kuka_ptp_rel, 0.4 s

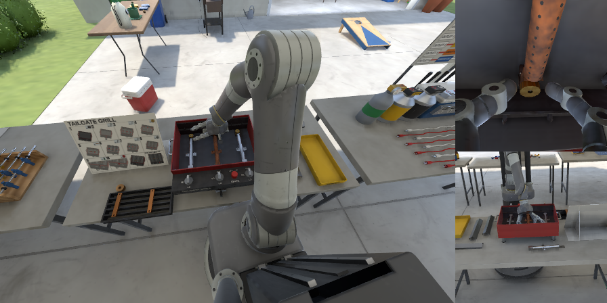R joints 9 23 15 122 -22 11 -67, 621 55 93, 43 8 -90, 5 99 11, 37, tips 0 -31 176, 30 122 159, 0 29 178, -30 125 157. Torso joints 655. Base. Head -15 55. Camera 10 138 774, 55 -15 -82, -26 -97 0

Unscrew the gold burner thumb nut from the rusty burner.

PTP_REL {A1 0.56, A2 0.08, A3 0.51, A4 -0.05, A5 0.22, A6 0.07, A7 -0.36}
GRIP(24.3)
SET_thumb({thumb_x 0.0, thumb_y 6.7, thumb_z 0.1})
SET_middle({middle_x 0.0, middle_y -8.1, middle_z 0.1})
